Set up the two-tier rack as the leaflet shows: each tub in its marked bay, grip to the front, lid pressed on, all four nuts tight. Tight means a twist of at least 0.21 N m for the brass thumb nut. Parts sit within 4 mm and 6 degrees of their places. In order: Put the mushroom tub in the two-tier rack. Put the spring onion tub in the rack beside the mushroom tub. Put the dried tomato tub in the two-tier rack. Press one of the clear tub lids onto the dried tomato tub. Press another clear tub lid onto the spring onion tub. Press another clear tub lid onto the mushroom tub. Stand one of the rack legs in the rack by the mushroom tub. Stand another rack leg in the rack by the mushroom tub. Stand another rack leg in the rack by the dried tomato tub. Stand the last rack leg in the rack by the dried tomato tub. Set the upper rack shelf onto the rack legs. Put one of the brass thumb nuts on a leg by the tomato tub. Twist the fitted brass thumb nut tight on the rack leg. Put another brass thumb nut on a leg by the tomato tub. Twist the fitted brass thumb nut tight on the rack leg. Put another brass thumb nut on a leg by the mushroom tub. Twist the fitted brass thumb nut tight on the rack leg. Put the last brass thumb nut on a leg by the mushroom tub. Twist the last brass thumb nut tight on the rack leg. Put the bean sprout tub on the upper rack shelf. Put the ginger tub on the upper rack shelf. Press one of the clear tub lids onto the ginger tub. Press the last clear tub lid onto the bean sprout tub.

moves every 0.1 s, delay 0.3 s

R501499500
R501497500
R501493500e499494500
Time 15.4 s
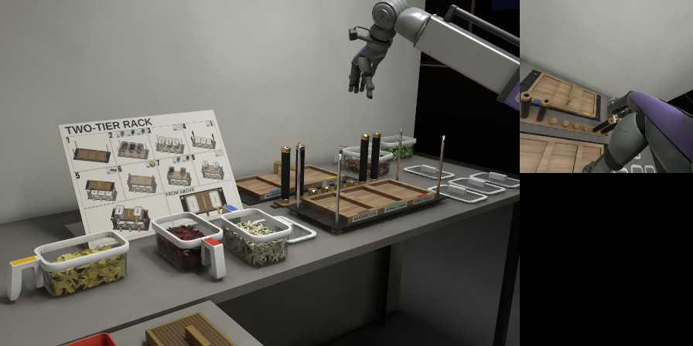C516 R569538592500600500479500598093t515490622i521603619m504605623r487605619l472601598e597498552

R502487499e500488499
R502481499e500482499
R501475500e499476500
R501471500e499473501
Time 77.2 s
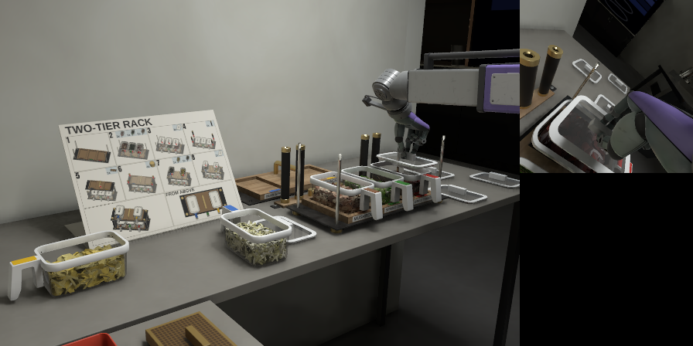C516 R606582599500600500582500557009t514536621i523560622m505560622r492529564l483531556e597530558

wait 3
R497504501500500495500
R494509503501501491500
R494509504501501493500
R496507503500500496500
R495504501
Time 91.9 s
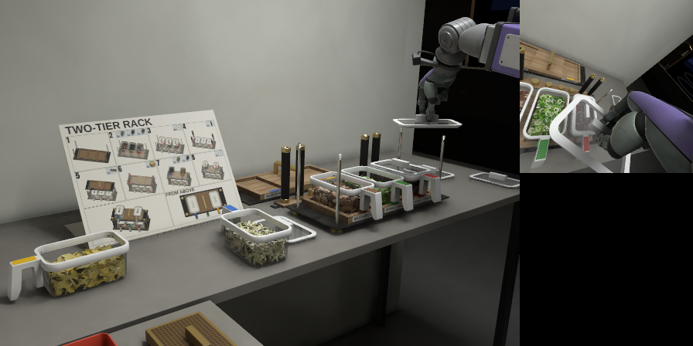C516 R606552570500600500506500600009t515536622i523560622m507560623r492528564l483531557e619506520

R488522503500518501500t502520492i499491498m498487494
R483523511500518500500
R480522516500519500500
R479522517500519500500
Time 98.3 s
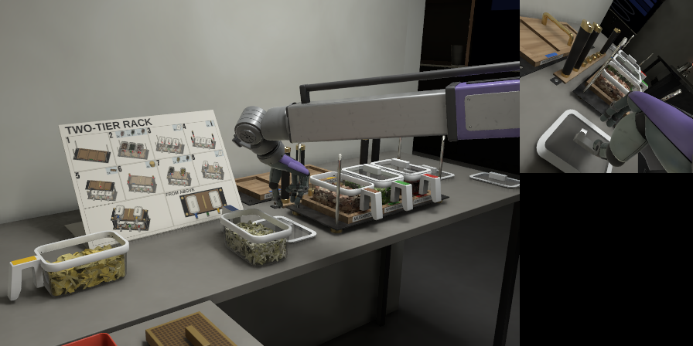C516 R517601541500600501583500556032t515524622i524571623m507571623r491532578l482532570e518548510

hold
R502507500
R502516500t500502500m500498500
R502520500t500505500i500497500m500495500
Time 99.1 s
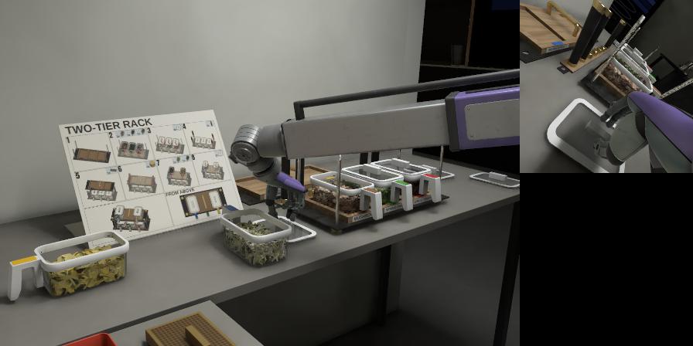C516 R516611540500600500583500556025t515528622i524569623m507567623r491532578l482532570e517555510

Rt500504500i500497500m500495500
Rt500504500i500497500m500495500
Rt500504500i500497500m500495500
R501499500t500499500i500497500m500499500
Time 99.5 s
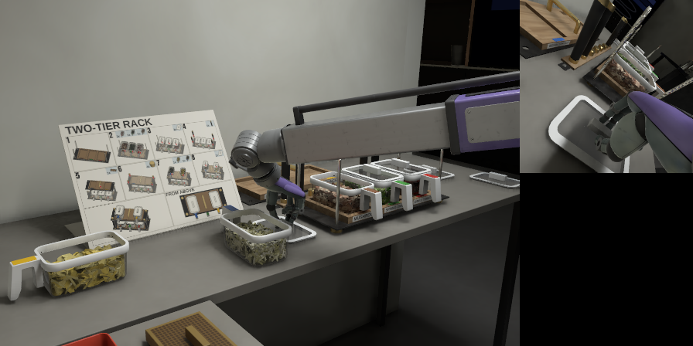C516 R516612540500600500583500556016t515532622i524566623m507562623r491532578l482532570e517556510

Ri500496500
hold
Ri500497499
Ri500496499
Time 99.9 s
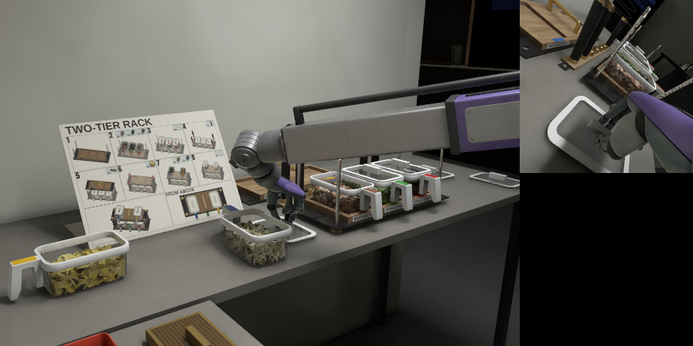C516 R516612540500600500583500556014t515533622i524562623m507560624r491532578l482532570e517556510

hold
Ri500502501
Rt501509497i499502500m499495498r500499498l501500500
Rt502517494i498497499m499491496r501499496l501499497
Rt502522491i498493498m499488495l502499496
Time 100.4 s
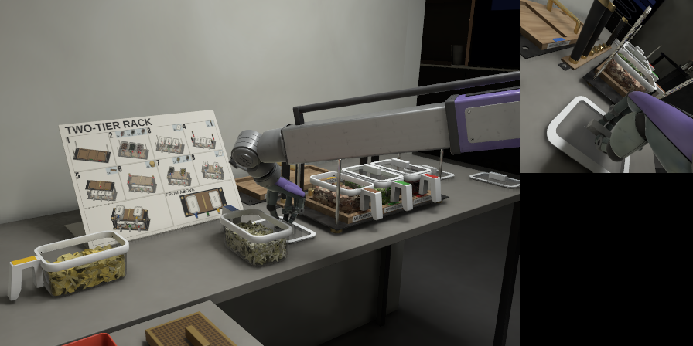C516 R516612540500600500583500556013t515532622i524559622m507560623r491532578l482532570e517556510

Rt501519492i498491498r500499496
Rm499488495r500499496l502500496
Rr500499496l501499496
Rr500499496l501499496
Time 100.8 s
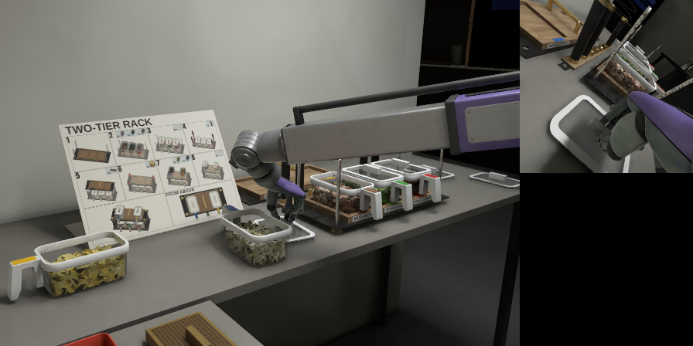C516 R516612540500600500583500556009t516536621i523561622m506559623r492531575l483531567e517556510

Rr500499496l501499496
Rr500499496l501500497
hold
Rt501519492i500493498r500499496l500500498
hold
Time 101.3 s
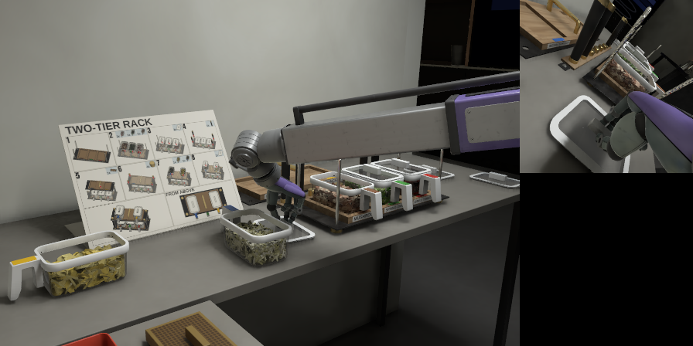C516 R516612540500600500583500556009t515535621i522560622m505558623r492529569l484530560e517556510

Rr500500496l500500498
R501497500
R501488500
R501477500t500518493r500500497l500501500
R501464500
R501454500
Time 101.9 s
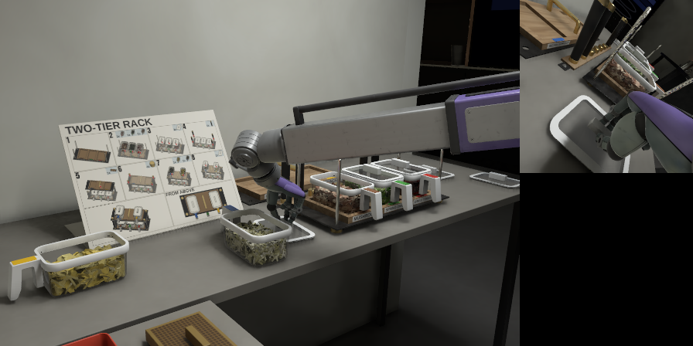C516 R516611540500600500583500556009t515535621i524560622m505558623r492529566l483530557e517555510

R501446500
R500444499
R500444499
R501445500
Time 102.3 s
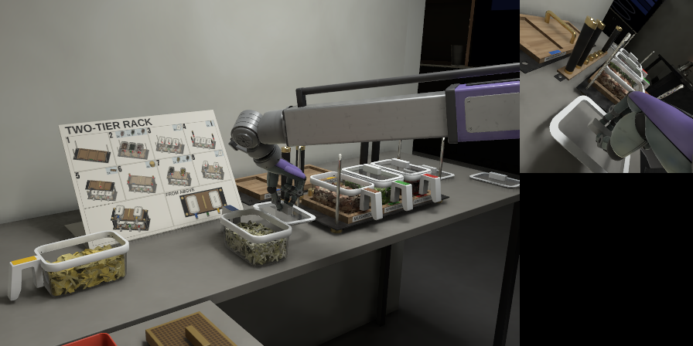C516 R516595540500600500583500556009t515535621i524560622m505558623r492528564l483531557e518539510

R505445502
R510447505
R520452512
R531461519
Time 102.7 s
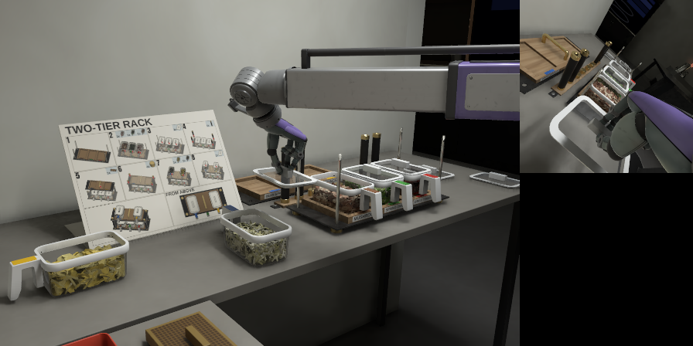C516 R516572540499600500583500556009t515535621i524560622m505558623r492528564l483531557e518519510

R540475524
R545486527
R547495528500499499500
R548500528
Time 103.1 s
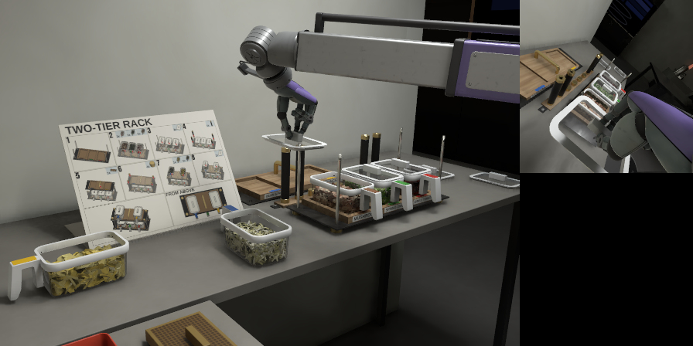C516 R525554546499600500583501556009t515535621i523560622m505558623r492528564l483531557e529505516

R547508528
R544518526
R535531521
R525542515t499518493
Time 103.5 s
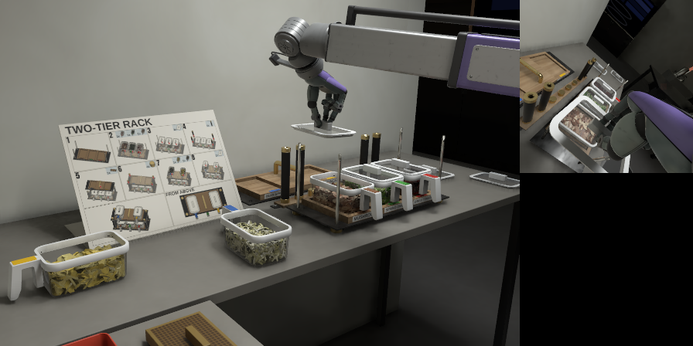C516 R545553557500600500582500557009t515535621i523560622m505558623r492528564l483531557e547506525

R514547508
R506546503
R502537500
R501525499
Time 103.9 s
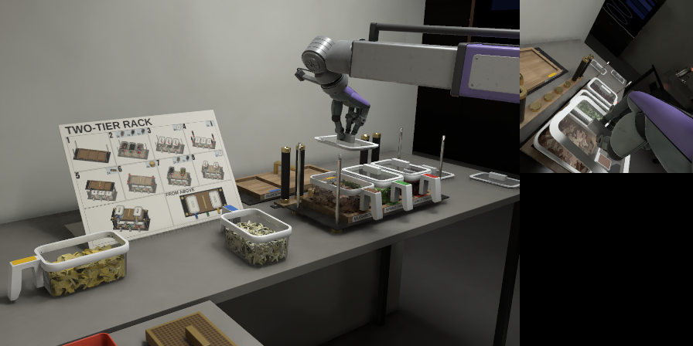C516 R558567565500600500582500557009t515535622i523560622m505558623r492528564l483531557e556520530

R501512499
R501504499500500501500
hold
hold
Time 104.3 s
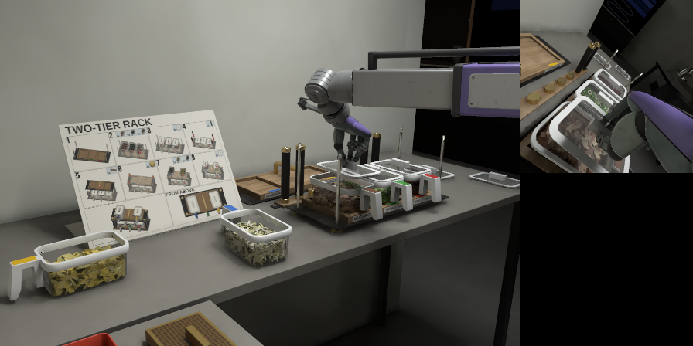C516 R558582566500600500582500557009t514535622i523560622m505558623r492528564l483531557e557530530

hold
R498503502501498495500
R495507504501496491500
R494508504501496492500
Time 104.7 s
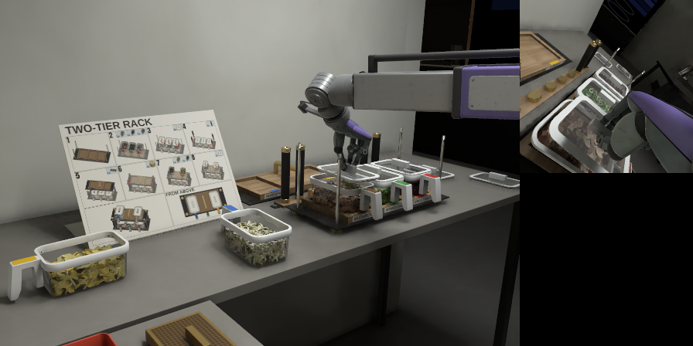C516 R558582566500600500582500557009t514535622i523560622m505558623r492528564l483531557e557530530

R495506503501498496500
R495503502
R494501501
R496501500500500502500
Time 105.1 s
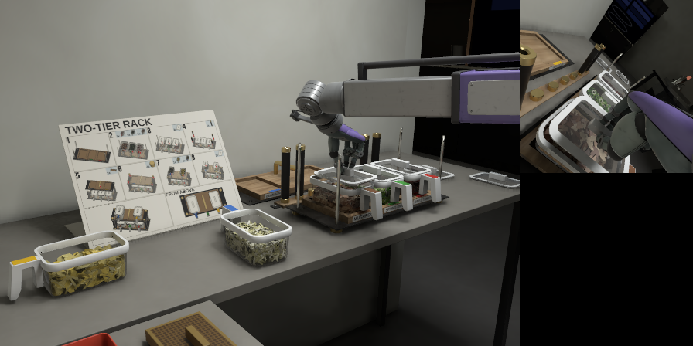C516 R556586567510600501579492561009t514535622i523560622m505558623r492528564l483531557e551535531

R500503500499500504500
R503503500499500506500
R504504500500500506500
R503506500
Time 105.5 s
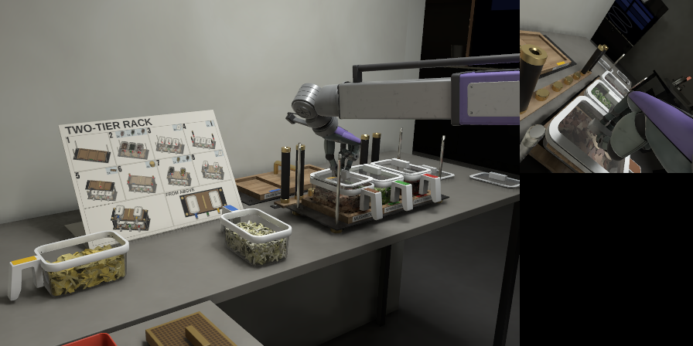C516 R554587568508600501579493561009t514535622i523560622m505558623r492528564l483531557e549536531

R502508499
R502510499
R501513500499500500500
R501513500t503519492m500490495
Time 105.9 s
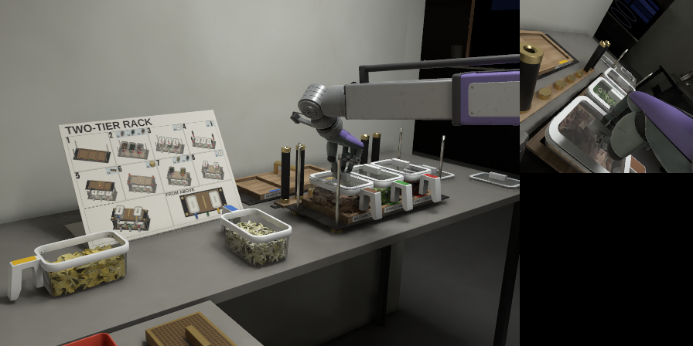C516 R555589568502600501579498561008t514535621i523559622m505558623r492528564l483531557e553536531

R502511500
R502506500
R502500500
R502496500
